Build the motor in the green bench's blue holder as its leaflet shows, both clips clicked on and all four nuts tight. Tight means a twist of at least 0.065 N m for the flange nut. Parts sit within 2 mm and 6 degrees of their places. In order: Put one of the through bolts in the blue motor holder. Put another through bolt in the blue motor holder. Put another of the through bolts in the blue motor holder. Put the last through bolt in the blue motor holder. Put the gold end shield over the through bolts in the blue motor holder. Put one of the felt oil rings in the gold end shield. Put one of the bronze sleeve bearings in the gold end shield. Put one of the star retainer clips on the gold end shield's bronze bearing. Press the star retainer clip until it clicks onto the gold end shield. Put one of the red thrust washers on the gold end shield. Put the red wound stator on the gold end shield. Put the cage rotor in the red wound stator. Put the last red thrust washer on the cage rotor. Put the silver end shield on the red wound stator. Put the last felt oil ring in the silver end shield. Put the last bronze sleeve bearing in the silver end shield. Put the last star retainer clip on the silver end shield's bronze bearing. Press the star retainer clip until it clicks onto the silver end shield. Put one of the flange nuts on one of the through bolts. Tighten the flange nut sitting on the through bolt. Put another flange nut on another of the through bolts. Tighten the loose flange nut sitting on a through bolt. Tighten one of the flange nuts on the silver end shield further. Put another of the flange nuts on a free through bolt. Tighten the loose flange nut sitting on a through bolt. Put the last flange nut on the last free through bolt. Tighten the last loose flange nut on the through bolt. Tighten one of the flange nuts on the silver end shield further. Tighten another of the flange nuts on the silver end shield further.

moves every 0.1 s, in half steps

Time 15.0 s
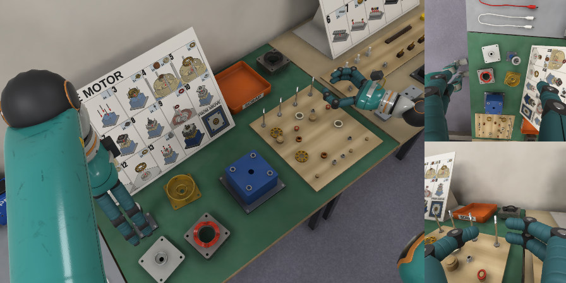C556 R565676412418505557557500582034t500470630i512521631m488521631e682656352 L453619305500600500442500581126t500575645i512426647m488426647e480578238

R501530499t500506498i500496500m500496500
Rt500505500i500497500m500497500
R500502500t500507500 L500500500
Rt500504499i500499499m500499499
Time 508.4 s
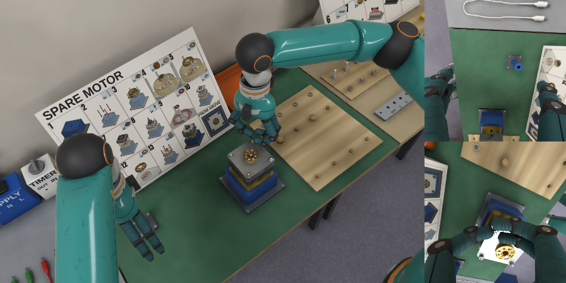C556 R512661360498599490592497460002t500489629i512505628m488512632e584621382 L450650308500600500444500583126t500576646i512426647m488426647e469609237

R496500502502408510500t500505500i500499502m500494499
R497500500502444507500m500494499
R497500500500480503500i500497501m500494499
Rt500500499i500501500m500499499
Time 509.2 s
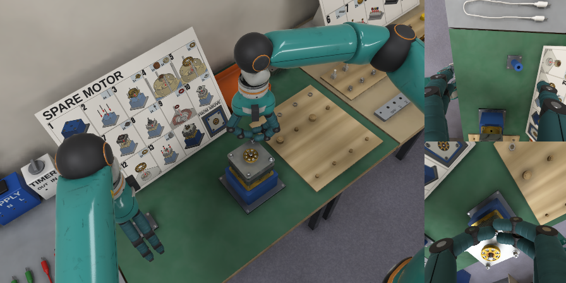C556 R512661360498599490600502501000t500491629i512505630m488509631e583623382 L450650308500600500444500583126t500576646i512426647m488426647e469609237

R504498498500578492500i500499500
R505498497498596490500t500503499m500496498
R505500497498598490500i500499500
R503500497498598490500i500498499m500495497e506488500
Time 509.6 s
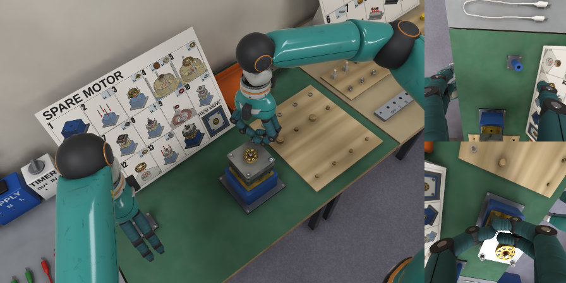C556 R513661360498599490581495441000t500492629i512504629m488509631e584621382 L450650308500600500444500583126t500576646i512426647m488426647e469609237

R501500496500584492500m500496498
R499500499500516497500t500501499i500500499m500498499
R496500502500444506500t500499500i500502500m500501500
R495500503502408510500t500497500i500503501m500503500e496508499
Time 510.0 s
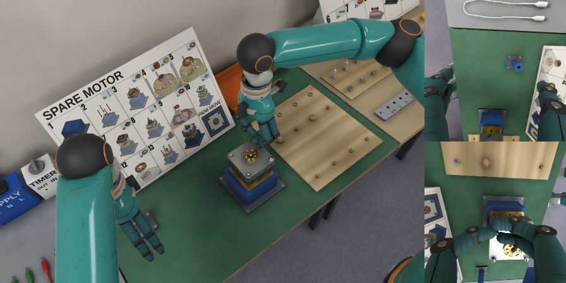C556 R513661360498599490571494429000t500492629i512504629m488509631e584621382 L450650308500600500444500583126t500576646i512426647m488426647e469609237

R495500503502400510500t500496500i500504501m500504500
R494500500502400510500t500496500i500504500
R496502502502408510500i500505500e497506500
R497502503500444506500i500505501
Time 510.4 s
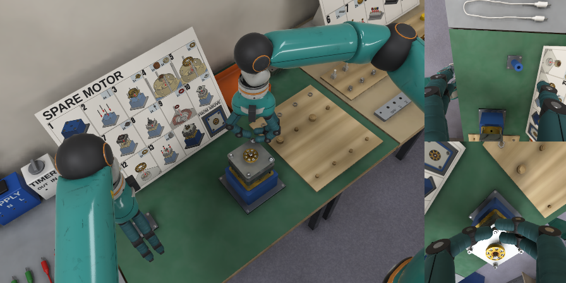C556 R512661360498599490600501494006t500488629i512508629m488513631e583622382 L450651307500600500444500583126t500576646i512426647m488426647e469609237

R499500501500480503500m500500499
Rt500499501m500499499
hold
hold
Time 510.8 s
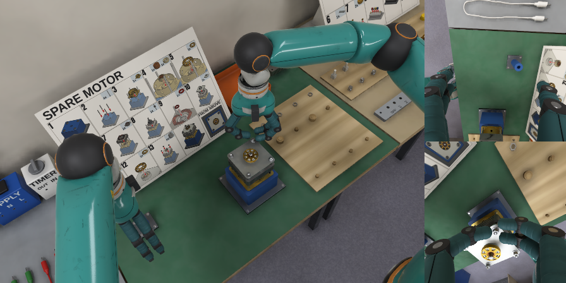C556 R511661360498599490600503503008t500487629i512512630m488512631e583622382 L450650307500600500444500583126t500576646i512426647m488426647e469609237

R501500501500494500500
R500500500500490500500t500505500i500496500m500496500
R500500500i500495500m500495500
Rt500505500m500495500
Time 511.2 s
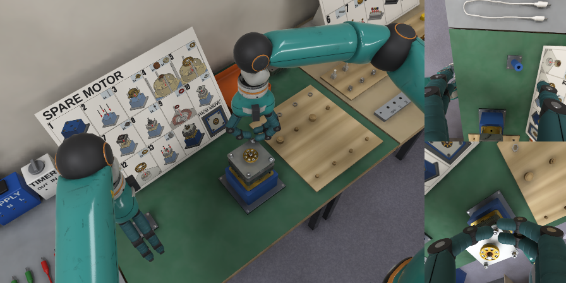C556 R512661360498599489600503507002t500490630i512509631m488510631e583622382 L450650307500600500444500583126t500576646i512426647m488426647e469609237

Rt500504500i500495500m500495500
Rt500500499i500500499m500499499
Rt500502497i500499499m500497498
Rt500504496i500499498m500496496
Rm500496497
R501500499501506499500t500505497i500497499m500495497
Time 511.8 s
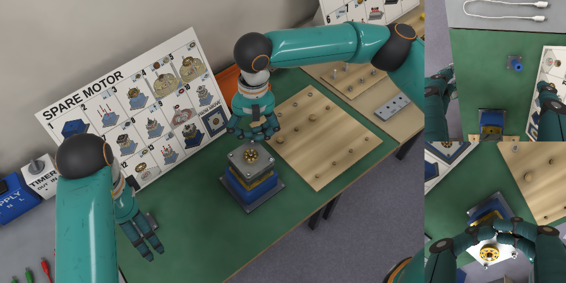C556 R512662360498599489600503507000t500491629i512506629m488509631e583623382 L450650308500600500444500583126t500576646i512426647m488426647e469609237

R503500497500542494500t500504498
R505498497498580493500
R505498497498598490500e509488502
R504498496498602490500t500504498m500494497
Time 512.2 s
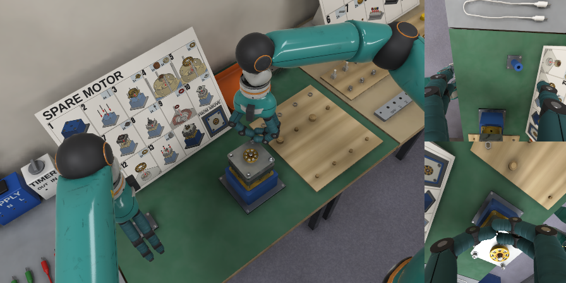C556 R513662360498599490591497459000t500492629i512504629m488508631e584621382 L450650308500600500444500583126t500576646i512426647m488426647e469609237

R503498494498604490500
R503502497498590490500m500497499e504490498
R500500500500520497500t500500499i500501500m500501500
R499500504500444506500t500495501i500505501m500505501
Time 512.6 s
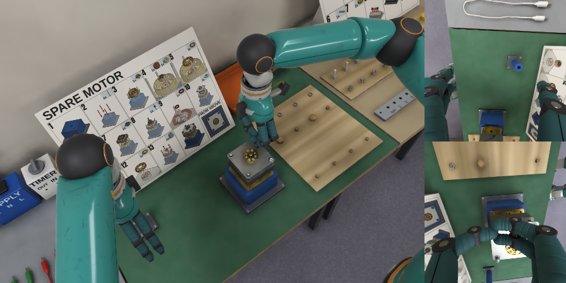C556 R513661359498599490559493420000t500494628i512504629m488504629e585620382 L450651307500600500444500583126t500576646i512426647m488426647e469609237

R496500504502408510500t500493502i500508502m500507502
R495502503502402510500t500493502m500507502e493510499
R494500500502402510500m500504501
R496502502502408510500t500504501i500496500m500496500
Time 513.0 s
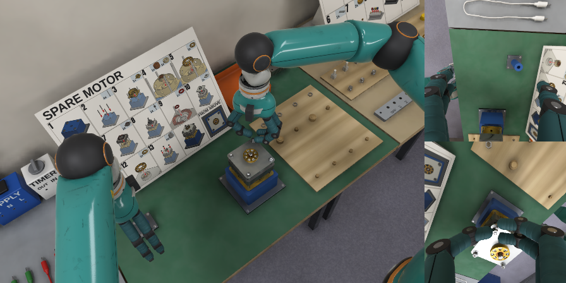C556 R512661360498599490597499478007t500487629i512511630m488511631e583622382 L450650307500600500444500583126t500576646i512426647m488426647e469609237

R497500503500442506500i500495500
R499500501t500506500i500495500m500495500
Rt500501499i500500499m500499499
Rt500502497i500500499m500497498
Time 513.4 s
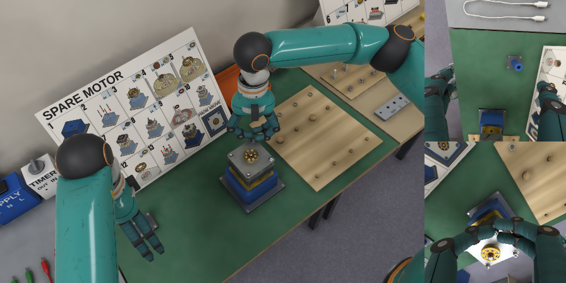C556 R512661360498599489600502503000t500491631i512507630m488509632e583623382 L450650307500600500444500583126t500576646i512426647m488426647e469609237

Rt500504496i500499499m500495497
R501500499500506500500t500505496i500497499m500495497e504494501
R503500497501540496500e504486501
R504500498500576492500m500494497
